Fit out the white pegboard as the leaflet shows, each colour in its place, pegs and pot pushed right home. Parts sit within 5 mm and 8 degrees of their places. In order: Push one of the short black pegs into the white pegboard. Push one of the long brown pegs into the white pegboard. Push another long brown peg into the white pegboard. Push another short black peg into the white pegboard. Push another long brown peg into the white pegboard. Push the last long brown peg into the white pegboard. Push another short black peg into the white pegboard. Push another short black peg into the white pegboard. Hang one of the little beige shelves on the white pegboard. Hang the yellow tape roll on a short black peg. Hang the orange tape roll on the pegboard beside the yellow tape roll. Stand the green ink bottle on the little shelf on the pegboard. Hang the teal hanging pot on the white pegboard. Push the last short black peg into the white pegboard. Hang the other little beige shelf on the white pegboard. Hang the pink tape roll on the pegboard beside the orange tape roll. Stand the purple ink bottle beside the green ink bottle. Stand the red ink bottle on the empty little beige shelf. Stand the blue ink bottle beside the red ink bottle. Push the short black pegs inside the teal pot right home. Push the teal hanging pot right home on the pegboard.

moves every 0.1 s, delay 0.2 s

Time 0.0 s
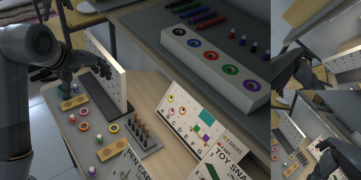C547 R465613367501600501566499575096t517487622i529606624m506607625r482607621e427638301 L422622478499600501435500424096t517513622i529394623m506393625r482393621e326615475

hold
B500500495
B500500483
B500500466
R500500497 L501499497 B500500450
L502499496 B500500439
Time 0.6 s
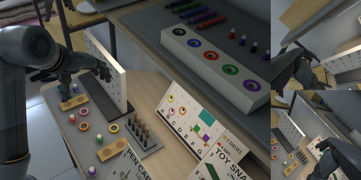C547 R464613361501600501569499572096t517487622i529606623m506607625r482607621e424638296 L427622474499600501432500427096t517513622i529394623m506393625r482393621e331615475

R501500496 L502499496 B500500433
R500500498 B500500430
L499500500 B500500432
B500500439
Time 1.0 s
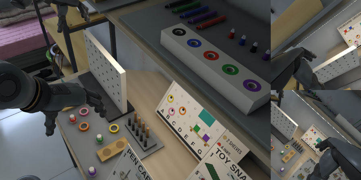C547 R461613330501600501582499557096t517487622i529606623m506607625r482607621e408638276 L447622448499600501419500442096t517513622i529394623m506393625r482393621e352615469

B500500449
L499500502 B500500462
B500500478
R500499503 L499500503
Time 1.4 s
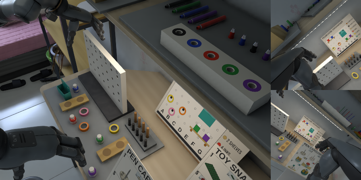C547 R453613306501600501590498543096t517487622i529606623m506607625r482607621e393638261 L458622425500600502410500456096t517513622i529394623m506393625r482393621e368615461

R500499504 L499500504
hold
hold
hold
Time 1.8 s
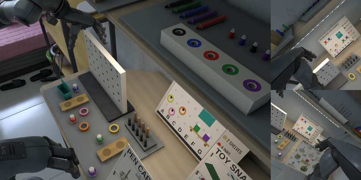C547 R453613305501600501591499542096t517487622i529606623m506607625r482607621e391638260 L459622424500600501410500457096t517513622i529394623m506393625r482393621e370615460

hold
hold
R500500501
hold
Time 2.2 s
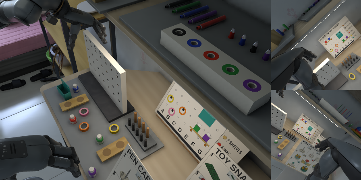C547 R453613305501600501591499542096t517487622i529606623m506607625r482607621e392638260 L458622424500600501410500457096t517513622i529394623m506393625r482393621e369615461

hold
hold
Rr500495501
Rr502473499
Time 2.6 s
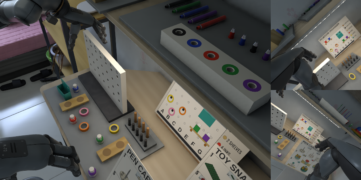C547 R453613306501600501591499542096t517487622i529606623m506607625r482607621e392638260 L458622424500600501410500457096t517513622i529394623m506393625r482393621e369615461

Rr505441478
Rr504441453
Rr502464448
Rr500490466
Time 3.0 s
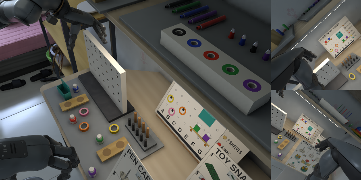C547 R453613306501600501591499542096t517487622i529606623m506607625r487550601e392638260 L458622424500600501410500457096t517513622i529394623m506393625r482393621e369615461

hold
hold
R503504505501498501500t500504501i500496501m500496500r500500499e497498498
R508510510503497502500t500510502i499491501m500490500e495496497
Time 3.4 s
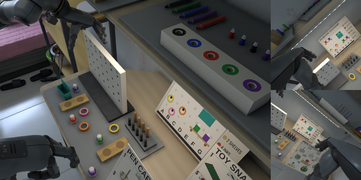C547 R453613306501600501591499542096t517487622i529606623m506607625r487540567e392638260 L458622424500600501410500457096t517513622i529394623m506393625r482393621e369615461

R513517516506495504500t500513502i499489501m500488500e497500498
R517522522508493505500t500512501i499488500m500488500e500503500
R520527528510491505500t500508500i499488500m500488500
R521532532512490506500i499489500m500488500
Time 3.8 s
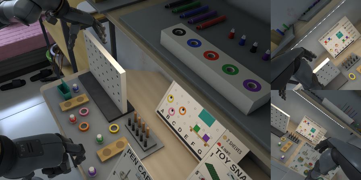C547 R458620313495600508587500549079t517498624i528594625m506595625r487540567e390637260 L458622424500600501410500457096t517513622i529394623m506393625r482393621e369615461

R520534534513490505500i499488500m500488500
R520534537514490504500t500502498i499488500m500488500e514520511
R517531539512489503500t500508499i499488500m500488500e515523513
R515529543510489501500t500511500i499490500m500489500e517517515
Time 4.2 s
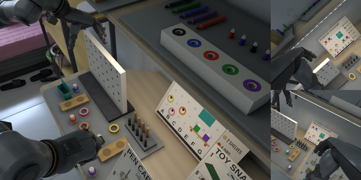C547 R465632326486596522580498560062t517503624i527581625m506582625r487540567e393640261 L459622424500600501410500457096t517513622i529394623m506393625r482393621e369615461

R513525546507490498500t500512500i499494500m500495500
R513521549503491496500t500512500m500496500
R515518550499494495500t500511500i500499500
R519518550495499495500t500502500i500498500m500497500
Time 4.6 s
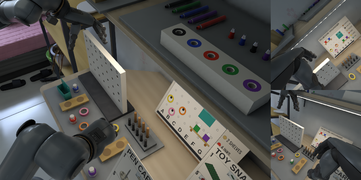C547 R473645347481593531568490572037t517517624i526569625m506570625r487540567e403647270 L459622424500600501410500457096t517513622i529394623m506393625r482393621e369615461

R522519546492504495500t501509498i499493498m500493498r500500498
R524521541492509495500t500503500i500500499m500500499r500500499
R526525536492513496500t500507499i500498499m500498499
R527529533493516497500t499500501i500504501m500504501r500500501
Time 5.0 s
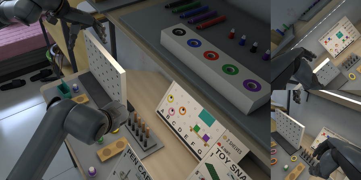C547 R483654366487597522571494570023t518525623i525565624m506565623r487540566e414647282 L459622425500600501410500457096t517513622i529394623m506393625r482393621e369615461

R526533528494518497500m500502501
R525537524494518496500
R524541521494518495500t500499500
R522543518495517494500
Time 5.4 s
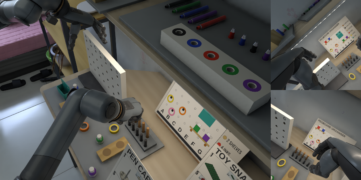C547 R495668378494599514586498551026t517526624i525568625m506568624r487540567e420651294 L458622424500600501410500457096t517513622i529394623m506393625r482393621e369615461

R518540513497513494500
R514533509497510495500
R510526505497506497500
R509522503498503499500
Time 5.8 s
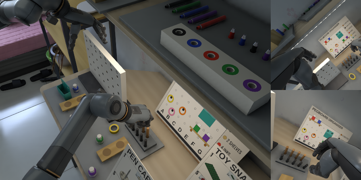C547 R503686383503600508594495533027t517525623i525569625m506568624r487540567e421657303 L459622424500600501410500457096t517513622i529394623m506393625r482393621e369615461

R512527501497502501500
R514533500496503501500
R511530500497502501500
R506522500498501501500
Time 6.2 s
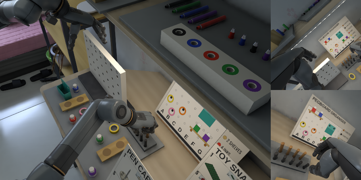C547 R508698383502600503596497529027t517525623i525569625m506568624r487540567e422661309 L458622424500600501410500457096t517513622i529394623m506393625r482393621e369615461

R502512500499501500500
hold
hold
hold
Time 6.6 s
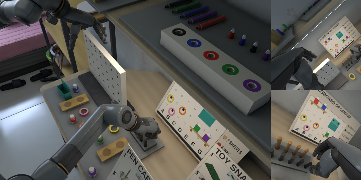C547 R510704384501600501596499528027t517525623i525569625m506568624r487540567e422662312 L459622424500600501410500457096t517513622i529394623m506393625r482393621e369615461

R500507500
R500513501
R499516501
R499515501
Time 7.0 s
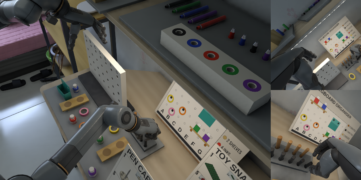C547 R510707384501600501596499527027t517525623i525569625m506568624r487540567e421663312 L459622424500600501410500457096t517513622i529394623m506393625r482393621e369615461

R499514500
R499512500
R500507500
hold
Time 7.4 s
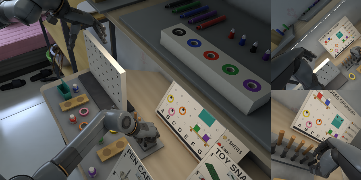C547 R510713384501600501596498528027t517525623i525569625m506568624r487540567e420666313 L458622424500600501410500457096t517513622i529394623m506393625r482393621e369615461

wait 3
Rt500503500i500498500m500497500
Rt500505500i500495500m500495500
hold
Rt500504500i500495500m500495500
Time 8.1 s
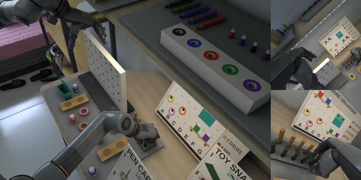C547 R510713384501600501596498528025t517526623i525568625m506567625r487540567e420666313 L458622424500600501410500457096t517513622i529394623m506393625r482393621e369615461

Rt500504500i500495500m500495500
Rt500504500i500495500m500495500
Rt500504500i500495500m500495500
Rt500504500i500495500m500495500
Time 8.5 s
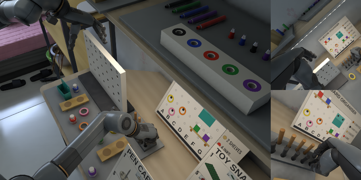C547 R510713384501600501596498528013t517532623i525561625m506561625r487540567e420666313 L458622424500600501410500457096t517513622i529394623m506393625r482393621e369615461

Rt500504500i500495500m500495500
Rt499500500i499495500m500499500
R499499500t500501499i500499499m500499499
R499492500t501508498i500497499m500497498r500500499
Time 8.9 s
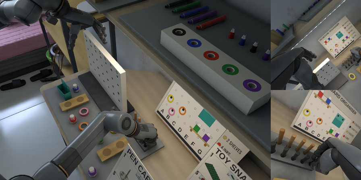C547 R510713384501600501596498528005t517534624i524556625m506556625r487540567e420666313 L458622424500600501410500457096t517513622i529394623m506393625r482393621e369615461

R499485500499499499500t502514496i500496498m500494497r500500497
R495484500499497497500t502512497e501493490
R490489500498495494500i500494498r500500497
R485493500497493490500t501509497r500500497
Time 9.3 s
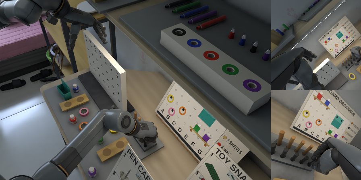C547 R510710384502600501596498528003t517536623i524556625m506556624r487540566e421665312 L459622424500600501410500457096t517513622i529394623m506393625r482393621e369615461

R481494502497491487500m500494498r500500497
R478494503497490487500t500510497r500500497
R476495505497489487500t500512496i499493497m500493497r500500497
R474496507497489486500t501513495
